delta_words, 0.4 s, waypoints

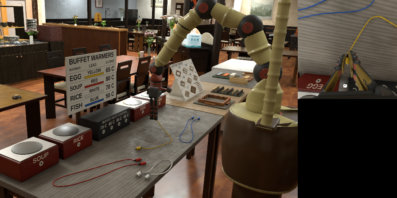R 55 594 1672, 0 100 0, -35 0 -94, 13. Base. Camera 674, 1 28 96, 100 -4 0

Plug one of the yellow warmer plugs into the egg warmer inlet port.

R right 10 down 10 away 60 cw 5 close 4 B501499500
